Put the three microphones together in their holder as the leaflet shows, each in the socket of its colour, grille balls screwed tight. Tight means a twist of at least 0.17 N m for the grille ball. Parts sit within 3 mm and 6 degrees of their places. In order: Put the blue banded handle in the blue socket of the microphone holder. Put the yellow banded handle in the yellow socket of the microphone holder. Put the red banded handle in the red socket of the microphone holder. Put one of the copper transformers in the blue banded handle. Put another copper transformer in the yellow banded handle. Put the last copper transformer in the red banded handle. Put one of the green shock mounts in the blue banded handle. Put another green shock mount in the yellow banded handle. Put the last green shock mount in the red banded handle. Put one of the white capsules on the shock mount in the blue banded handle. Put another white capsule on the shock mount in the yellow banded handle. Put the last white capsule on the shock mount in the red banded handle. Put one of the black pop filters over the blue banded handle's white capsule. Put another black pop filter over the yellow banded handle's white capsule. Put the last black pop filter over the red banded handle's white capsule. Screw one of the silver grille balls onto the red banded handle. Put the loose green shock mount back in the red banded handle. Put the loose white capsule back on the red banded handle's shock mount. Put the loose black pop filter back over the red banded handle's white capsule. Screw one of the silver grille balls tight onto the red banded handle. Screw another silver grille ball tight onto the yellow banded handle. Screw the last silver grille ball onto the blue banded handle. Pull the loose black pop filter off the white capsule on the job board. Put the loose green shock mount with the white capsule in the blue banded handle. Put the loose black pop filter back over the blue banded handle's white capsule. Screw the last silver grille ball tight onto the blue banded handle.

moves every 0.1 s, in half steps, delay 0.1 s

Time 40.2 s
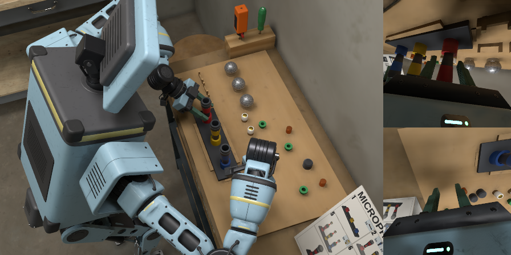C556 R527795392500600500462500593039e499764325 L493803472572566477531499595050e432743555

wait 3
R521504506e511498513 L481488506
R545508512e520500524 L463474512
R568512519e528508537 L454458516500498502500
R586516521e534506546 L456444514500496504500e471446513
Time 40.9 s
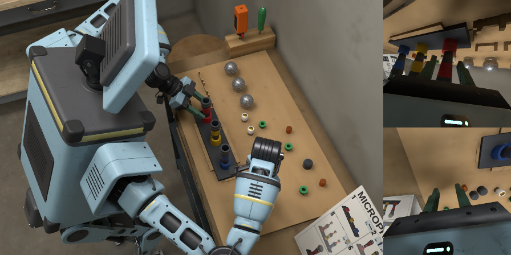C556 R534796394500600500462500593039e502765330 L488799474572566477531499595050e427739558

R596518522498500500500e537504554 L473426509499492510500e476422500
R596516524 L491410505498486516500e481406486
R596518524 L499402506498484520500e476402482
R596518524 L497404508498482520500
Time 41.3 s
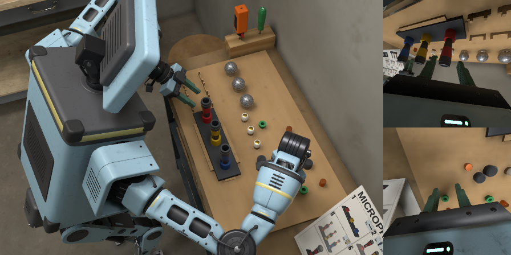C556 R554799399499600500462500593039e510766343 L483782476568572482523503597050e422721556

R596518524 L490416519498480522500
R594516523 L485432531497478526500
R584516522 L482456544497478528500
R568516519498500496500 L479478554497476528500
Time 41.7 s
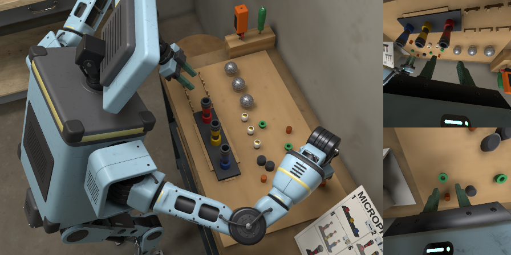C556 R575803404498600500462499593039e517765360 L480765481556582490507507600050e415710555

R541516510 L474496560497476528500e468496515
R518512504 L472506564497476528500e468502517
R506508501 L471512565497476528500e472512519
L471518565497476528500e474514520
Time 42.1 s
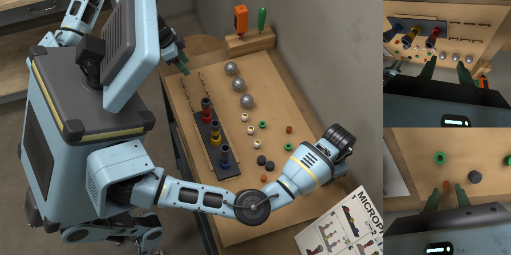C556 R582806406500600500462500593039e519765365 L475764494539592497488509599050e408711559

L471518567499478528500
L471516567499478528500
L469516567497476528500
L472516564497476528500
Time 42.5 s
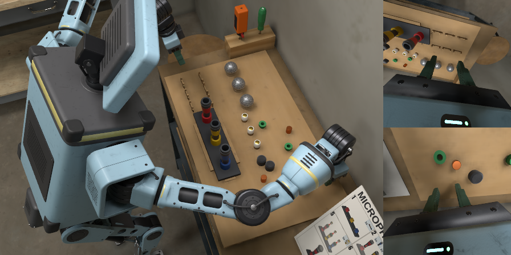C556 R582806406500600500462500593039e518765365 L468768509519598500469506595050e402715563

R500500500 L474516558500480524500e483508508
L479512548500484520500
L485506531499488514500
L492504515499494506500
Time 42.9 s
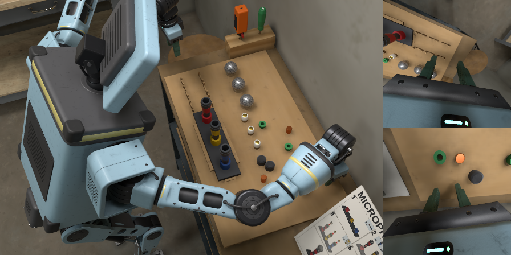C556 R582806406500600500462500593039e518765365 L463771520502600500455501589050e399717565

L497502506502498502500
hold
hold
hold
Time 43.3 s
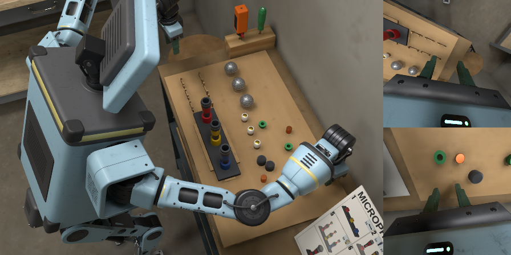C556 R582806406500600500462500593039e518765365 L463771522500600500454500589050e399717565

R492500503500494500500
R481498504500486500500
R471498505500478500500
R465496509502472502500
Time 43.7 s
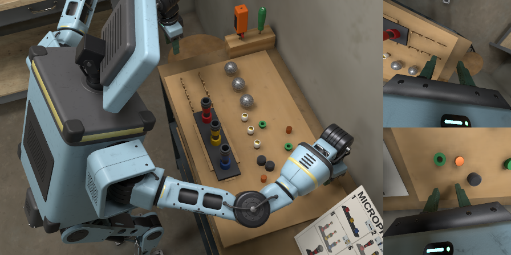C556 R580806406500600500456501590039e518766362 L463771522500600501454500589050e399717565

R461496510500468502500
R461496512500468500500
R461496510500468500500
R463498508500470502500
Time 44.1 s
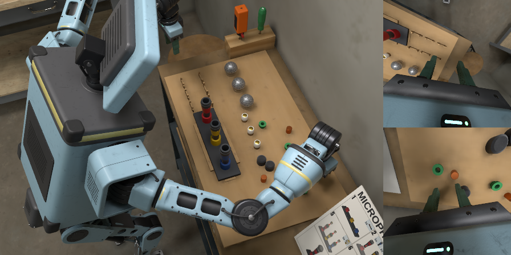C556 R571805409501600500436501577039e516768357 L463771522500600500454500589050e399717565

R469500507500474502500
R475504506502478500500e496498483
R485506505502486500500
R494506501500492502500
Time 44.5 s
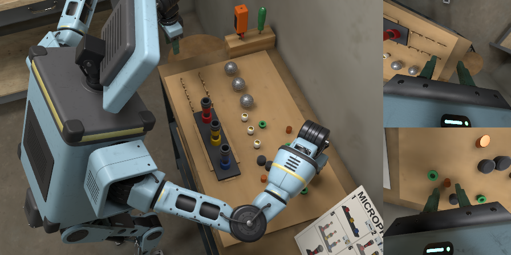C556 R565806410501600500423500563039e515768354 L463771522500600500454500589050e399717565

R498506502
R500504500
hold
hold
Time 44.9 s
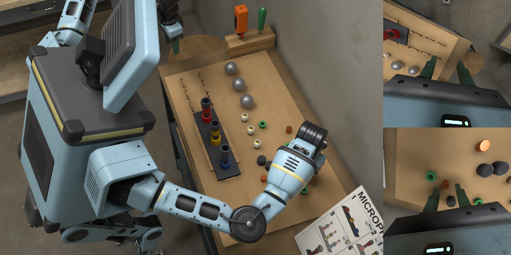C556 R565806410500600500421500562039e515768354 L463771522500600501454500589050e399717565

hold
R504512496
R507524495
R505528494
R502524498
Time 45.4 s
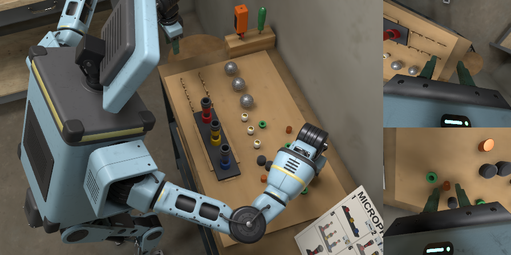C556 R566810409500600500421500562039e515769354 L463771522500600501454500589050e399717565

R500514500
hold
hold
R500500500500500500461
